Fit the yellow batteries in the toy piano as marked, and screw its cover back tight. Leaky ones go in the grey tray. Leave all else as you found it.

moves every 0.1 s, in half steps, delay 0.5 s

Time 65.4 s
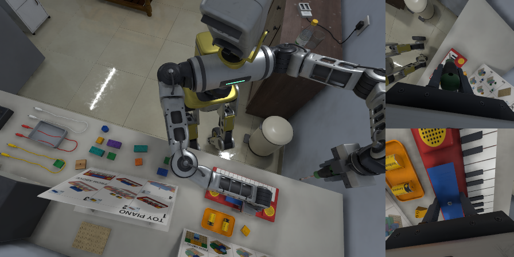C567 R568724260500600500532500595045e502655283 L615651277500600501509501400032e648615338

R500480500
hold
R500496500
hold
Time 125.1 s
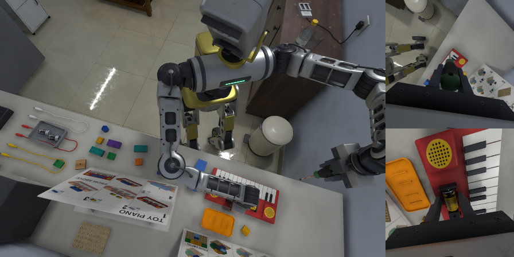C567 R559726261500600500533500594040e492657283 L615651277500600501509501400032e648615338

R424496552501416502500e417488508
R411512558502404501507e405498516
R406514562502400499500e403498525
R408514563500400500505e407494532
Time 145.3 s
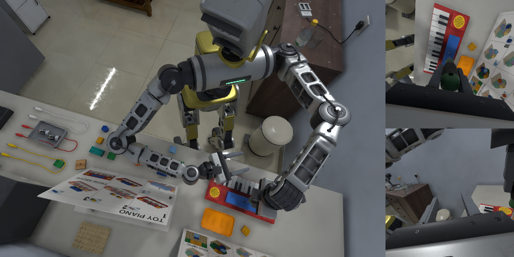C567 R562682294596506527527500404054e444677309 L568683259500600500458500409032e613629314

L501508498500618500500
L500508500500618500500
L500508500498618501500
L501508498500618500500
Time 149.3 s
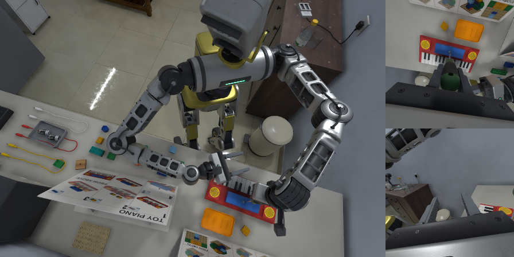C567 R562682294596506527527500404054e444677309 L568676258500600500401500512032e613625315

L500498500500398500500
L500498500500416500500
L498498499500442500500
L499500498500464500500
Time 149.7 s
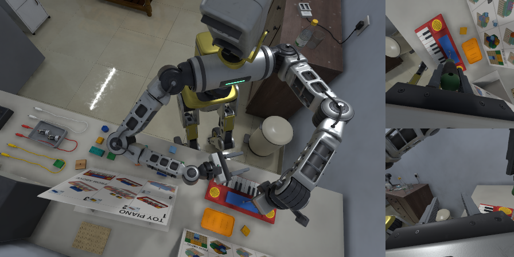C567 R562682294596506527527500404054e444677309 L568676258500600500427500431032e613624315

L500500500500482500500
hold
hold
hold
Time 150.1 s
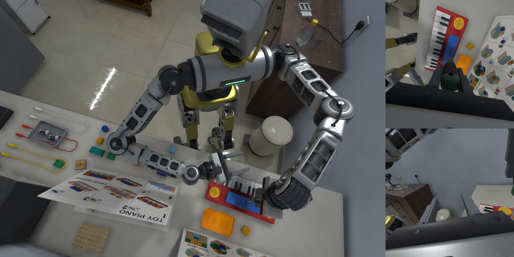C567 R562682294596506527527500404054e444677309 L568676258500600500488500401032e612623315

L502518499
L502534499
L501536502
L501526502
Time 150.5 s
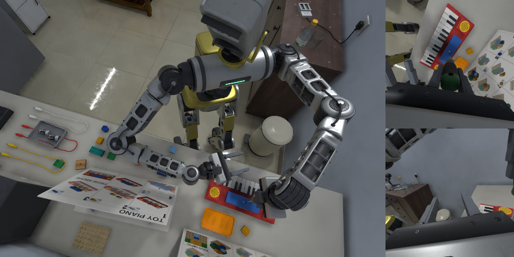C567 R562682294596506527527500404054e444677309 L568676258500600500500500400032e612622315

L499518502
L498516501
L500510500500510500500
L500506500500524500500
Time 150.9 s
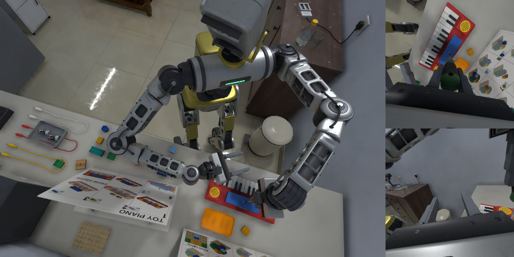C567 R562682294596506527527500404054e444677309 L568681258500600500500500400032e613625315

L500508500502548499500
L500508500502572499500
L501508502500594500500
L501508502500610500500
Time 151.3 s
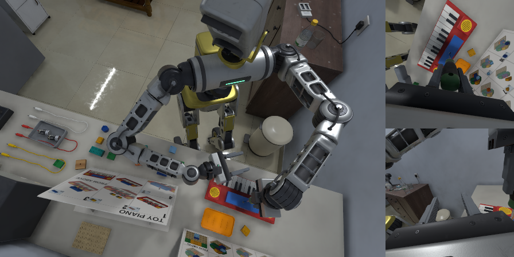C567 R562682294596506527527500404054e444677309 L568684259500600500499500400032e614626315

R502500499 L500508500500618500500
L500508500500618500500
L500506500500618500500
L501506498500620500500
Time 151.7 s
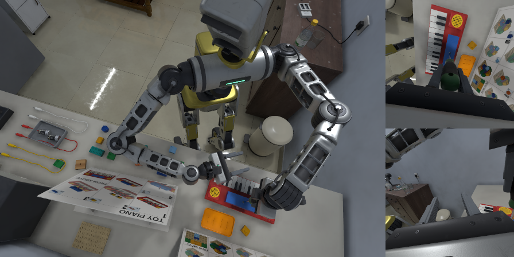C567 R562682294596506527527500404054e444677309 L568684259500600500459500409032e613627314

L501506498500620500500
L499506498500618500500
L499506498500618500500
L499506498500618500500
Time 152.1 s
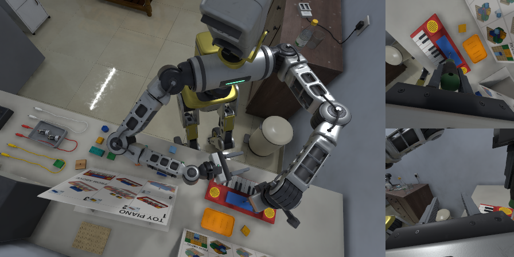C567 R563682294596506527527500404054e444677309 L568684259500600500402500481032e614629314

L499506498500618500500
L500506500501620502500
L500506500501620502500
L498506501501618502500
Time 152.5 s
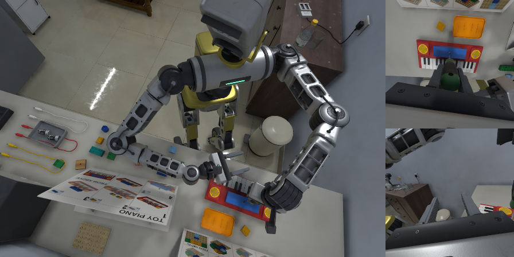C567 R563682294596506527527500404054e444677309 L568684259500600500416500554032e614630314

L498506499500618500500
L498506499500620500500
L498506499501620502500
L500506500501616502500
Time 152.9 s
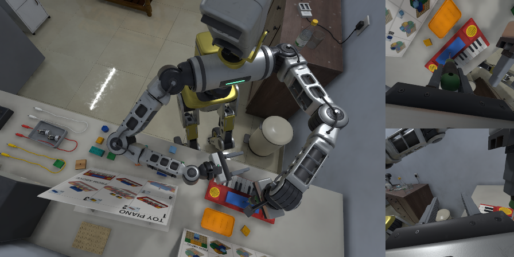C567 R563682294596506527527500404054e444677309 L568684258500600500498500600032e614632314

L498506501501602502500
L498506501500586500500
L498508501502562499500
L500506500502538499500
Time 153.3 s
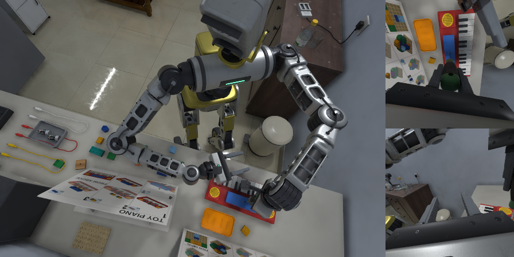C567 R563682294596506527527500404054e444677309 L568684258500600500575500566032e614633314

L500496500500518500500
L500484500
L500476500500490500500
L498478501500476500500
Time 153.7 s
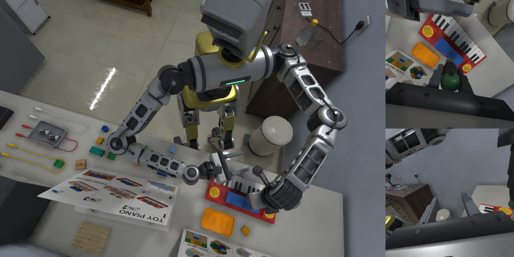C567 R562682294596506527527500404054e444677309 L568684258500600500600500509032e614633314

L500482500500452500500
L500484500501430502500e498482501
L500482500501408502500
L500482500500392500500
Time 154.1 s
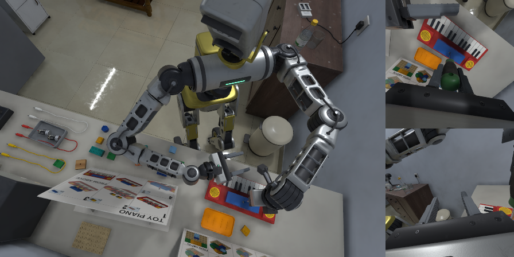C567 R563682294596506527527500404054e444677309 L568682258500600500600500502032e614633314

L500490500500384500500
L502494499500382500500
L502496499500382500500
L500498500500384500500
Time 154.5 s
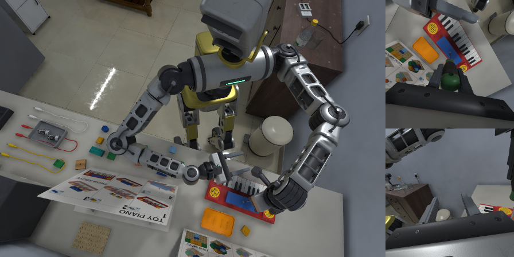C567 R563682294596506527527500404054e444677309 L568678258500600500591500542032e614630314

L498500501500384500500
L499502502500382500500
L499502502500382500500
L501500502500382500500
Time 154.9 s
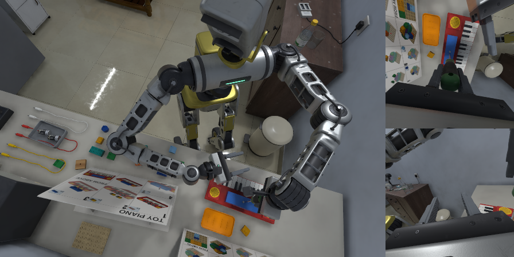C567 R563682294596506527527500404054e444677309 L568676258500600500516500599032e613627314

L500498500500384500500
L500498500500384500500
L500500500500382500500
L500500500500382500500
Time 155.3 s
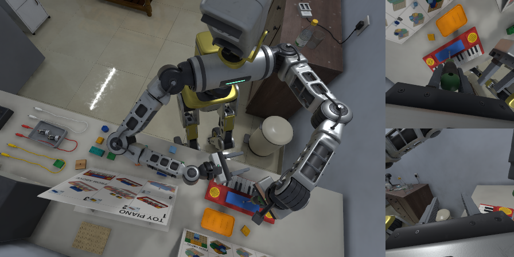C567 R563682294596506527527500404054e444677309 L568676258500600500435500576032e613626314

L500500500500382500500e497486503
L500500500500382500500
L500498500500384500500
L500500500500386500500
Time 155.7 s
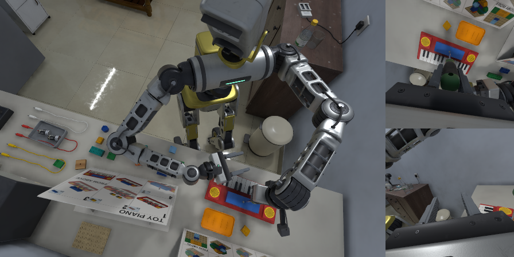C567 R563682294596506527527500404054e444677309 L568676259500600500400500500032e613625315

L500500500500398500500
L498498501500416500500
L500498500500440500500
L500500500500464500500
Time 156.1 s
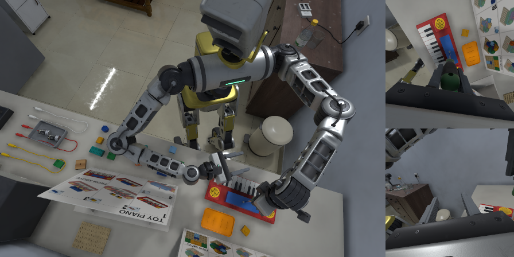C567 R563682294596505527527500404054e444677309 L568676259500600500428500431032e613623315

L500500500502482499500
hold
L500500500500500500500
hold
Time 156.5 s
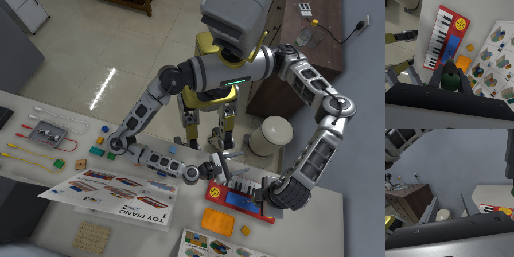C567 R563682294596506527527500404054e444677309 L568676259500600500493500400032e612621316

hold
L499518498
L499536498
L502538499
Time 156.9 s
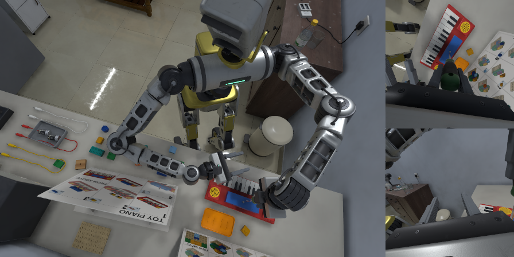C567 R562682294596506527527500404054e444677309 L568676259500600500501500400032e612621316

L502526499
L500518500
L499514498
L499508498500510500500
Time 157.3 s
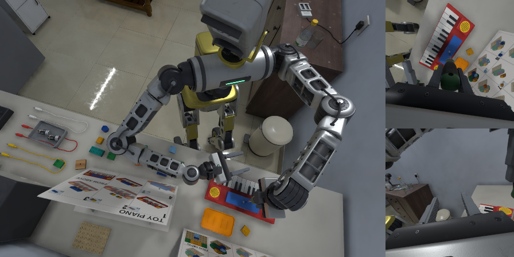C567 R563682294596506527527500404054e444677309 L568680258500600500501500400032e612623315

L500508500500524500500
L500508500500548500500
L502508499500572500500
L501508498500594500500
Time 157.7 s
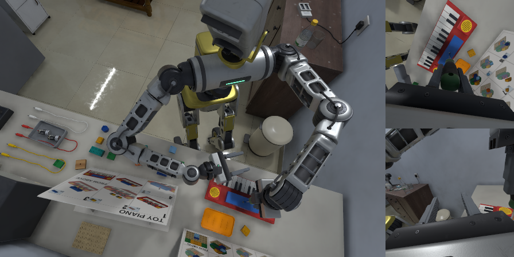C567 R563682294596506527527500404054e444677309 L568684258500600500501500400032e612624315

L501508498500610500500
L502508499498616501500
L502508499498618501500
L501508498500618500500
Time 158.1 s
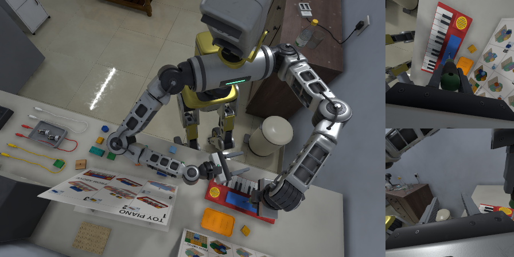C567 R562682294596506527527500404054e444677309 L568684258500600500468500405032e612625315

L501508498500618500500
L501508498498620501500
L501508498498620501500
L501508498498618501500
